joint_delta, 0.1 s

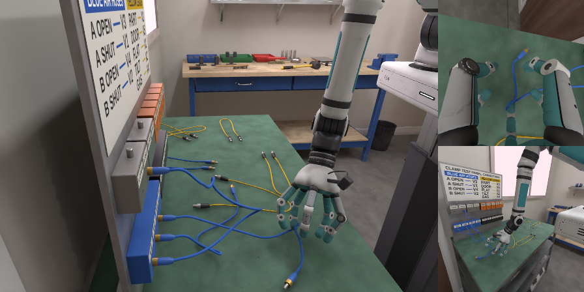R joints -26 51 123 -44 -31 115, 462 300 62, 25 52 -81, 75 -64 -18, 81, tips 0 -49 147, 46 -15 147, 28 39 147, -28 39 147, -46 -15 147. Torso joints 849. Base. Camera 662 797 520, 0 -90 -45, -100 -1 1

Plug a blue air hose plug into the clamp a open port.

R506485509480525514514t500493500i507498500m504506500r495506500l493498500 B500500500
